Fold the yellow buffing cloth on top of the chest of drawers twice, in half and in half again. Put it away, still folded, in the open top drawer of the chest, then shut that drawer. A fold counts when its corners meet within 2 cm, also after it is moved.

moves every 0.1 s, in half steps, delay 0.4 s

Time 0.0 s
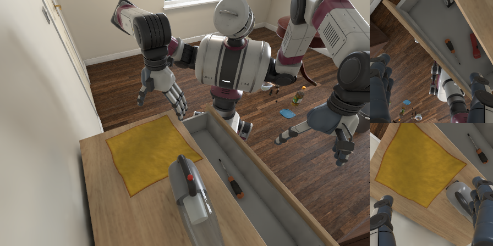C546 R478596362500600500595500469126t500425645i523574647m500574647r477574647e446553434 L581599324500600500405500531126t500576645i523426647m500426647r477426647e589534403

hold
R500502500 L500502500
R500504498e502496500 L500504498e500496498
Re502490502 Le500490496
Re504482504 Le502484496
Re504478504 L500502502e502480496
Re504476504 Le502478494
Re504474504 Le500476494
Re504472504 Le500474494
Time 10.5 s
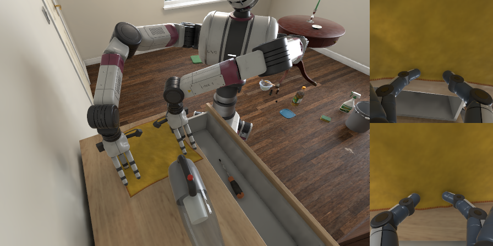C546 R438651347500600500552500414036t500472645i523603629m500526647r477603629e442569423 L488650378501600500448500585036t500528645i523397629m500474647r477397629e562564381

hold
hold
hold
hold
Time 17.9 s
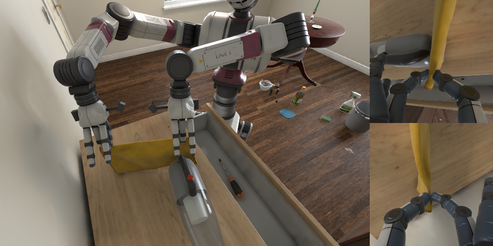C546 R436615339518594469511467406000t500491645i523589640m500506647r477589640e436556435 L495615345503595468489532594000t500510644i523422645m500493647r477422645e569549384

hold
hold
R500500500500502500500
hold
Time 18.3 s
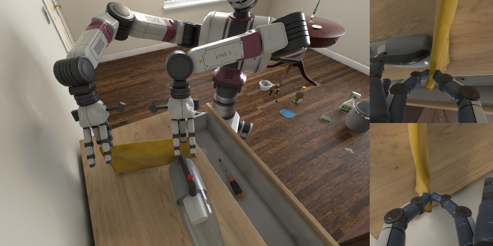C546 R436615339518594469511467406000t500491645i523589640m500506647r477589640e436556435 L495615345503595468489532594000t500510644i523422645m500493647r477422645e569549384

hold
hold
hold
hold
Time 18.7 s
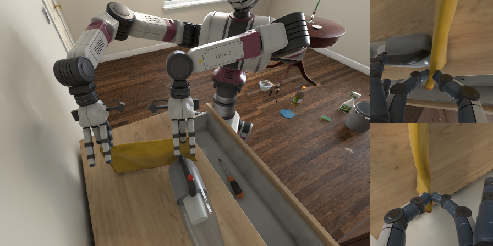C546 R436615339518594469511467406000t500491645i523589640m500506647r477589640e436556435 L495615345503595468489532594000t500510644i523422645m500493647r477422645e569549384

hold
hold
hold
hold
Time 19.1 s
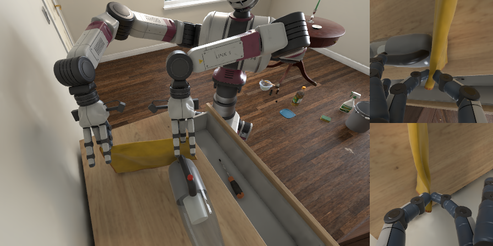C546 R436615339517594469510467406000t500491645i523589640m500506647r477589640e436556436 L495615345503595468489532594000t500510644i523422645m500493647r477422645e569549384

hold
hold
Le507522482
Le511542468
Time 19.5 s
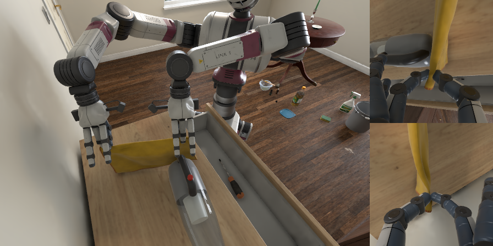C546 R436615339517594469510467406000t500491645i523589640m500506647r477589640e436556436 L495615345503595468489532594000t500510644i523422645m500493647r477422645e569549384

Le509548468
Le505550472
Le505554474
R498500504 L500500502
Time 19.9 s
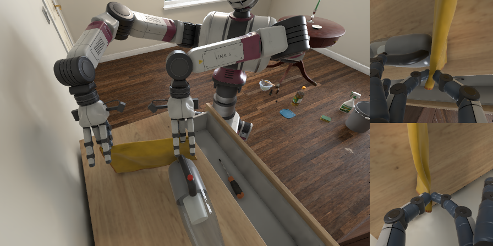C546 R436615339517594469510467406000t500491645i523589640m500506647r477589640e436556436 L495615346503595468489532594000t500510644i523422645m500493647r477422645e570553380

R497510518496500500500 L499510518494502502500
R495518536490500502500 L496516536488504503500
R492526554486500501500 L494524554486504505500e508508490
R491532560484502501500 L493532560484504505500e504514492
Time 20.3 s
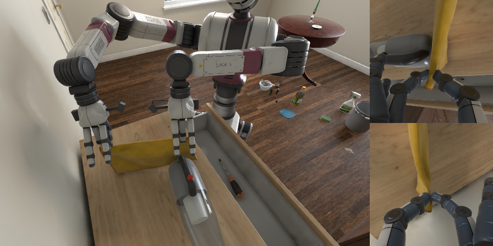C546 R436615339517594469510467406000t500491645i523589640m500506647r477589640e435557436 L495616345503595468489532594000t500510644i523422645m500493647r477422645e572563376

R493538560484502501500 L493540562484504509500e504510494
R493542560484502501500 L493542560482506511500
R494546558484504503500 L496546556483510515500
R496550554486504503500 L496550552483512517500
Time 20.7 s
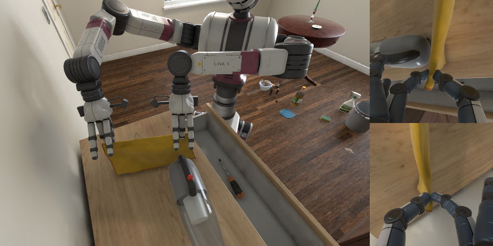C546 R435619347516591462510460409000t500491645i523589640m500506647r477589640e429556445 L494619354499592460490540591000t500510644i523422645m500493647r477422645e573562375

R496552550486504503500e475528563 L498552550485514519500e502518494
R494552550486504505500e477532561 L496552550485514519500e494524494
R494552550486504505500 L496552550485514517500e488524499
R496550548486504503500 L496550550485512515500e484536499
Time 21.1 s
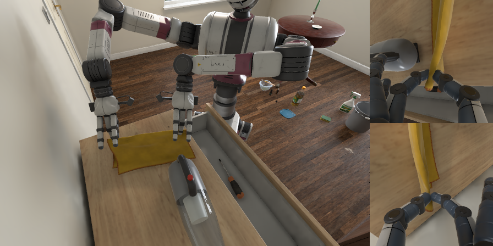C546 R433629359513586451509449414000t500491645i523589640m500506647r477589640e421558463 L493629366488585448490551585000t500510644i523422645m500493647r477422645e574564374

R496542542488502501500 L496542542486510511500e478540503
R496534538490502502500 L498534536488506505500
R497530534490502502500m500463471 L497528532490502502500
R497524528492500500500 L497520528492500500500
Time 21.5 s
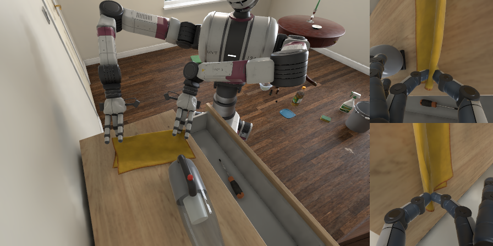C546 R432640370508580441509441420000t500491645i523589640m500506647r477589640e417565476 L491640376472575441491559580000t500510644i523422645m500493647r477422645e573568373

R499514516496500500500 L497512518
R500504504498500500500 L500504504498500500500
hold
Rt500522486i500498501m500466474r500498501
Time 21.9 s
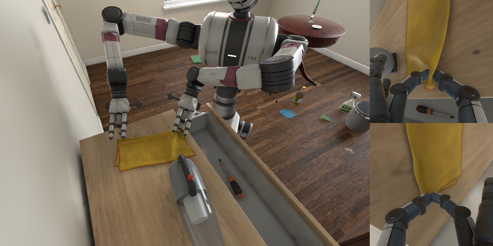C546 R432647378507575434508434426000t500494644i523589640m500504647r477589640e414575489 L491647385466568435491566574000t500510644i523422645m500493647r477422645e566575376

Rt500516490i500495503m500473482r500495503
Rt500510494i500493504m500482489r500493504 L500500500
R500500500t500503498i500493504m500492495r500493504
R500492496508500500500t500500498i500497501m500495496r500497501
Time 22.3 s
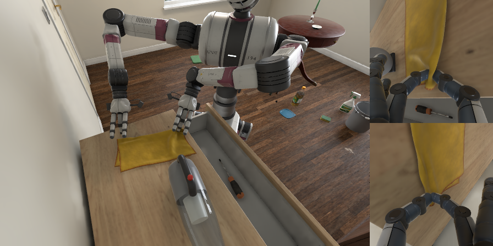C546 R432648378507574433508433426000t500494644i523589640m500504647r477589640e414576490 L491647385466568435491567574000t500510644i523422645m500493647r477422645e565575376

R499478488520500503500t500491500i500508495m500507500r500508495
R503470472532500505500t500480501i500518488m500520501r500518488
R510474460542498506500t500478501i500515490m500524502r500515490
R514484453548496506500t500484501i500509493m500517501r500509493
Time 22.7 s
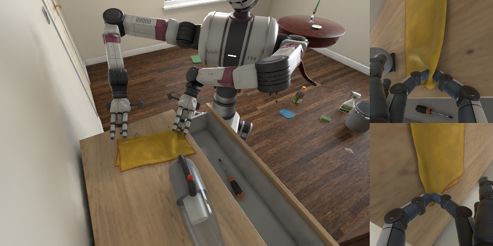C546 R432648379507575434508434426000t500492644i523581644m500505646r477581644e414576490 L491647385467568435491567574000t500510644i523422645m500493647r477422645e565575376

R518494447548494506500t500492500i500507494r500507494
R520500443548494506500t500498500i500506495m500502499r500506495
R520506441548496506500
R516512445540496506500m500499500
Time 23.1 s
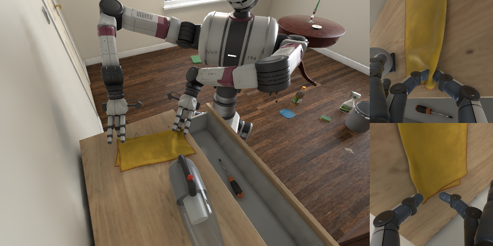C546 R432643373505589455511455412032t500475644i523596635m500524647r477596635e417562475 L491647385467568435491567574000t500510644i523422645m500493647r477422645e565575376

R512516456530498505500t500501500
R503512474518500505500m500499500
R501504488m500499500
Rt500501500
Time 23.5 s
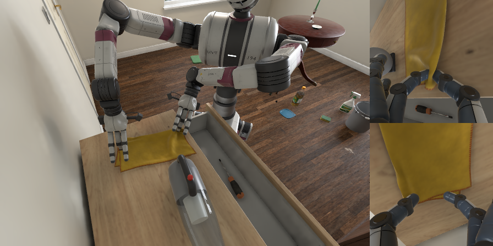C546 R437644360502600492516492402040t500470645i523603629m500528647r477603629e433557439 L491647385467568435491567574000t500510644i523422645m500493647r477422645e565575376

Rm500499500
hold
hold
hold
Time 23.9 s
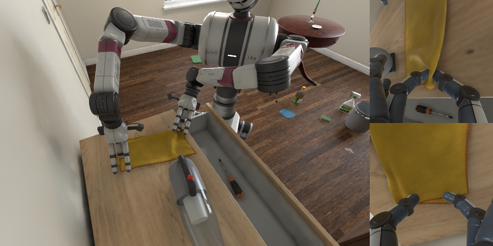C546 R438646356500600501517500401038t500471645i523603629m500527647r477603629e438559431 L491647385467568435491567574000t500510644i523422645m500493647r477422645e565575376

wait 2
R500510500
R502520498e496516496
R502524498
R502520498
R502514498
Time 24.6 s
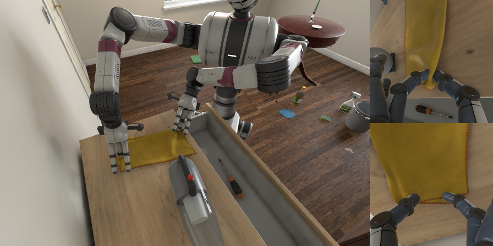C546 R437646357500600500516500401037t500472645i523603629m500527647r477603629e438559431 L491647385467568435491567574000t500510644i523422645m500493647r477422645e565575376

R502510500
R500506500
hold
R498500504
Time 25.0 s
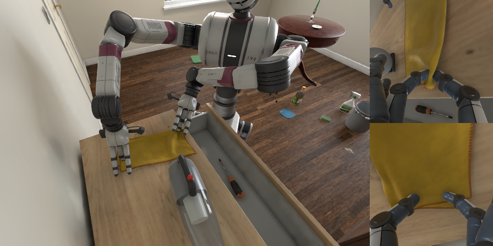C546 R438650356500600500516500401037t500472645i523603629m500527647r477603629e437562430 L490647385467568435492567574000t500510644i523422645m500493647r477422645e565575376

R496500508500502500500
R492500510500506500500
R492500510
R494500506
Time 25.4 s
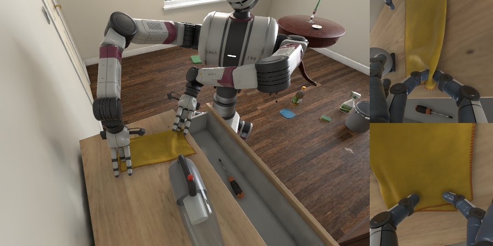C546 R438651356500600500516500401037t500472645i523603629m500527647r477603629e438563430 L491647385467568435491567574000t500510644i523422645m500493647r477422645e565575376

R498500502500502500500
hold
hold
hold
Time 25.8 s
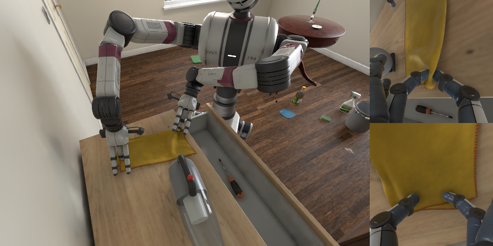C546 R437651358500600500514500401037t500472645i523603629m500527647r477603629e436562431 L491647385467568435491567574000t500510644i523422645m500493647r477422645e565575376

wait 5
R502502500
hold
R500502500
R498500502
R496500506500502500500
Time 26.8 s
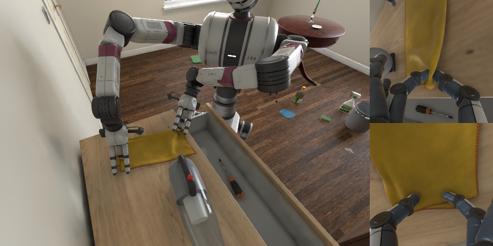C546 R436651358500600500513500401037t500472645i523603629m500527647r477603629e436562431 L491647385467568435491567574000t500510644i523422645m500493647r477422645e565575376

R492500508500504500500m500499500
R492500508500504500500
R496500506
hold
hold
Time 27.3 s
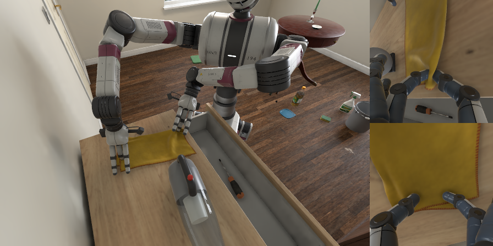C546 R436652359500600500512500401037t500472645i523603629m500527647r477603629e436562432 L491647385467568435491567574000t500510644i523422645m500493647r477422645e565575376

hold
R499490488504492500500
R495480474506482500500
R494482456508470502500
R492492444508462502500
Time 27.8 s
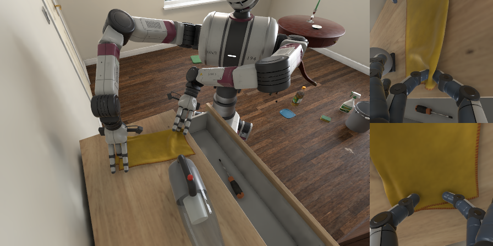C546 R435651360500600500511500401037t500472645i523603629m500526647r477603629e435561433 L491647385467568435491567574000t500510644i523422645m500493647r477422645e565575376

R492498444508462502500
R494500454508468504500
R497500474504480504500
hold
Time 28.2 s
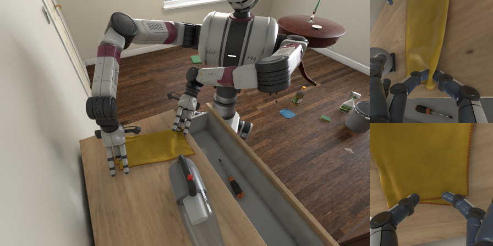C546 R434648353499600505527505404036t500472645i523603629m500526647r477603629e442566424 L491647385467568435491567574000t500510644i523422645m500493647r477422645e565575376

R498500500
hold
hold
R500500500
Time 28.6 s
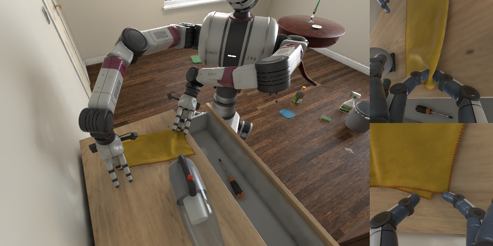C546 R433648345496600509544509411036t500472645i523603629m500526647r477603629e448572417 L491647385467568435491567574000t500510644i523422645m500493647r477422645e565575376

hold
R498506498
R496514496
R498516496498502500500
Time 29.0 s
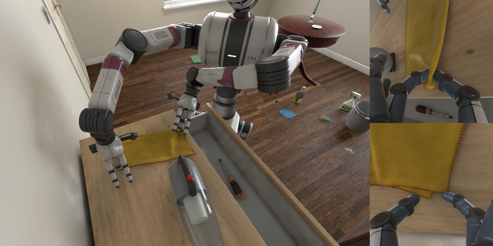C546 R433648345496600508545509411036t500472645i523603629m500526647r477603629e448571417 L491647385467568435491567574000t500510644i523422645m500493647r477422645e565575376

R498512498
R498506500500500500500
hold
R498502500
R494502504m500501500
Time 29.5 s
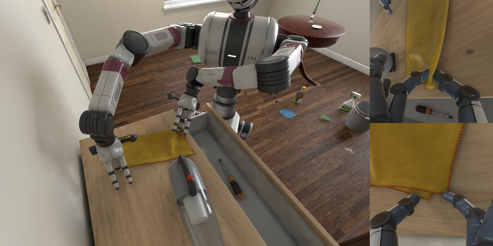C546 R432651345496600508544509411036t500472645i523603629m500526647r477603629e448573416 L491647385467568435491567574000t500510644i523422645m500493647r477422645e565575376

R490502506
R488502507
R488500507
R488500505
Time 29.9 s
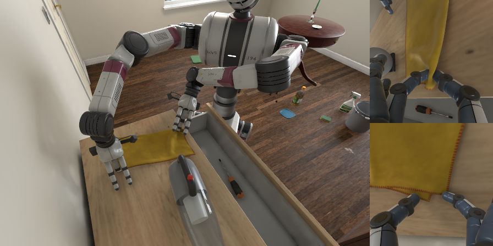C546 R432651345496600508544509411036t500472645i523603629m500525647r477603629e448574416 L491647385467568435491567574000t500510644i523422645m500493647r477422645e565575376

R492502504
R496502502
hold
hold
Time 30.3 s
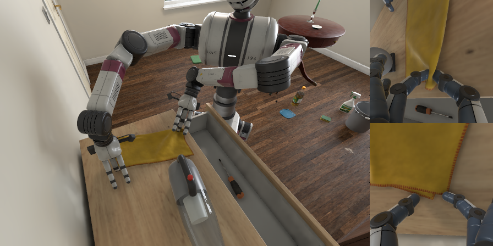C546 R430651346496600508544509411037t500472645i523603629m500526646r477603629e447573417 L491647385467568435491567574000t500510644i523422645m500493647r477422645e565575376

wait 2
R496502502
R490502506
R488502505
R488502505
R490500508
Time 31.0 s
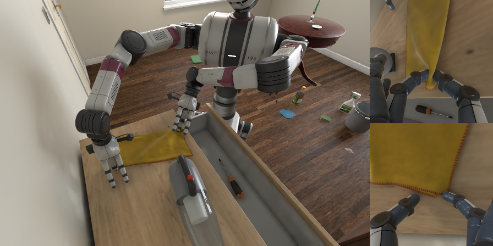C546 R429651347496600508544509411037t500472645i523603629m500526646r477603629e447573418 L491647385467568435491567574000t500510644i523422645m500493647r477422645e565575376

R492500508
R496500508
R498500508
R500500508
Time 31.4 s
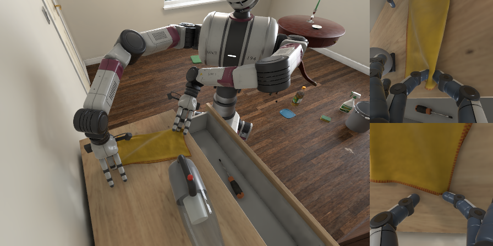C546 R427651348496600508544509411037t500472645i523603629m500526646r477603629e446573418 L491647385467568435491567574000t500510644i523422645m500493647r477422645e565575376

R500498508
R500498508
R500498506
hold
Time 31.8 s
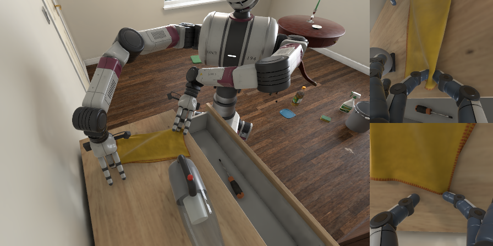C546 R425651350496600508544509411037t500472645i523603629m500526647r477603629e444572420 L491647385467568435491567574000t500510644i523422645m500493647r477422645e565575376

hold
R500496500e496504502
R500488498
R496480496
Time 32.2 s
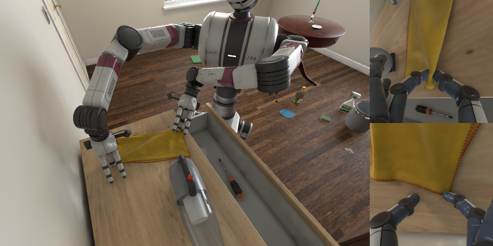C546 R426651351496600508544509411037t500472645i523603629m500526647r477603629e443571421 L491647385467568435491567574000t500510644i523422645m500493647r477422645e565575376

R494476494
R496484494
hold
R500500500
